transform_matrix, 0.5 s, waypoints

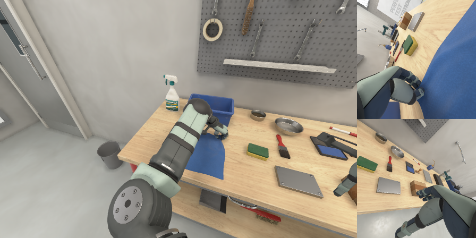R 529 56 267, 0 0 -100, 100 0 0, 81, tips 13 -10 103, 18 89 104, 3 90 105, -11 90 102. L 556 491 12, 13 14 -98, -79 62 -2, 6, tips 14 -34 101, 17 -52 104, 4 -54 104, -10 -53 102. Camera 92 80 583, 35 72 -60, 90 -43 0
right matrix: 0.000 1.000 -0.002 0.529 1.000 0.000 -0.001 0.056 -0.001 -0.002 -1.000 0.267; gripper: 0.081; thumb: 0.013 -0.010 0.103; index: 0.018 0.089 0.104; middle: 0.003 0.090 0.105; ring: -0.011 0.090 0.102
left matrix: -0.605 -0.786 0.126 0.556 -0.774 0.618 0.135 0.491 -0.184 -0.016 -0.983 0.012; gripper: 0.006; thumb: 0.014 -0.034 0.101; index: 0.017 -0.052 0.104; middle: 0.004 -0.054 0.104; ring: -0.010 -0.053 0.102

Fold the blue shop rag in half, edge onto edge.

right matrix: -0.001 1.000 -0.003 0.529 1.000 0.001 -0.003 0.057 -0.003 -0.003 -1.000 0.266
left matrix: -0.606 -0.786 0.120 0.548 -0.773 0.618 0.146 0.498 -0.188 -0.004 -0.982 0.018; gripper: 0.000; thumb: 0.014 -0.038 0.101; index: 0.017 -0.047 0.103; middle: 0.004 -0.051 0.104; ring: -0.010 -0.048 0.102
